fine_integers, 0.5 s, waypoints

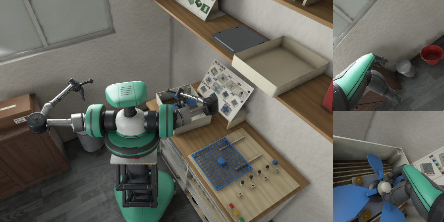R 514 -318 881, 0 1 -100, 93 -37 0, 31, tips 15 24 124, 24 70 125, 6 69 125, -10 40 66, -22 40 59. L 366 405 1095, 0 0 -100, -91 -42 0, 96, tips 15 12 123, 21 -106 124, 4 -106 125, -13 -107 122, -28 -104 102. Base. Camera -842 -217 2271, 67 1 -74, 1 -100 -1
51400,-31831,88054,-26005,-17556,-115,3083,1493,2379,12428,2363,6978,12520,644,6947,12541,-965,4048,6561,-2155,3960,5924,36562,40498,109533,-26493,16838,-12,9600,1508,1199,12309,2108,-10567,12423,401,-10621,12530,-1252,-10689,12154,-2813,-10438,10221,0,0,0

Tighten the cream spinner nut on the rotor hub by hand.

51479,-31897,87858,-29588,-10232,-64,1159,1728,4788,11698,2246,5829,12250,549,5757,12125,-965,4048,6311,-2055,3960,5724,36547,40508,109579,-26464,16855,-64,9600,1508,1199,12309,2108,-10567,12423,401,-10621,12530,-1252,-10689,12155,-2813,-10438,10221,18,28,7
